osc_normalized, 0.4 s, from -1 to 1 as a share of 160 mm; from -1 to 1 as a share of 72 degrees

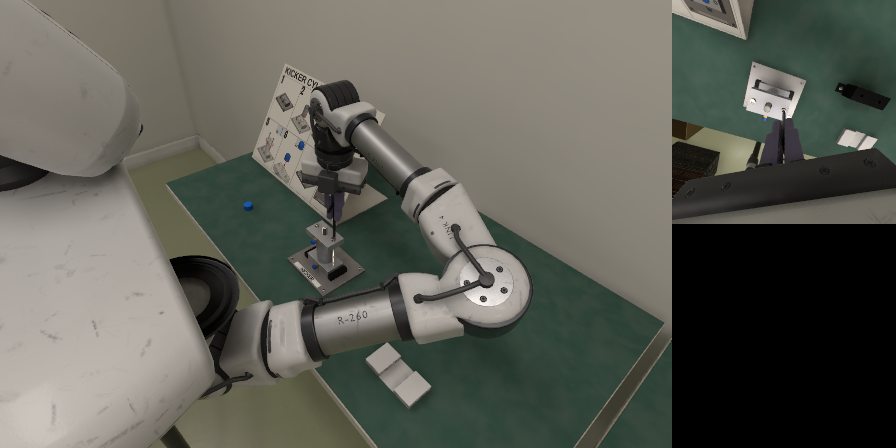R 560 165 178, 0 0 -100, 60 -80 0, 5. Base. Camera 231 -327 669, 42 62 -66, 83 -55 1

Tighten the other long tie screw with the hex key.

[-0.006, 0.003, -0.001, 0.000, 0.000, 0.621, 0.99, 0.000, 0.000, 0.000]
